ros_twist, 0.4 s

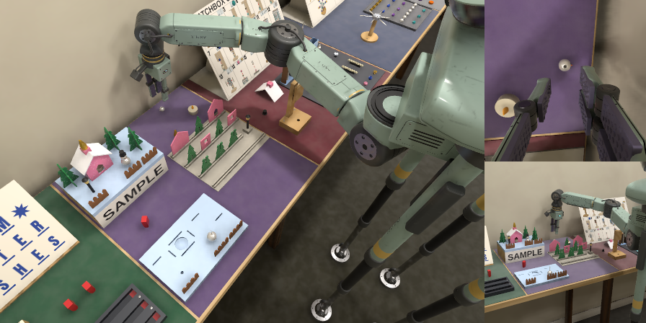R 898 -8 85, 11 -2 -99, 97 -20 11, 30. Base. Camera 305 590 827, 25 -52 -82, -90 -44 0

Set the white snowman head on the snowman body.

twist: {linear: {x: 0.005, y: -0.003, z: -0.068}, angular: {x: 0.00, y: -0.01, z: 0.00}}
gripper: {position: 0.030}
cmd_vel: {linear: {x: 0.000, y: 0.000}, angular: {z: 0.000}}
